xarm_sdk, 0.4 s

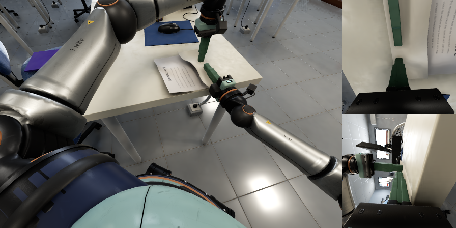R 544 130 755, 67 74 1, 0 1 -100, 0. L 586 170 755, 2 2 -100, -73 68 0, 0. Camera 102 35 1084, 49 27 -83, 49 -87 0
right.set_servo_cartesian([544.3, 129.8, 755.4, -89.7, 0.5, -42.1])
right.set_gripper_position(0)
left.set_servo_cartesian([586.2, 170.2, 755.0, 179.8, 1.5, -133.2])
left.set_gripper_position(0)

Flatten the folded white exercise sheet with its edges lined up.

right.set_servo_cartesian([544.1, 129.7, 752.4, -89.5, 0.5, -42.1])
left.set_servo_cartesian([586.2, 170.2, 749.6, 179.8, 1.5, -133.1])
left.set_gripper_position(2)
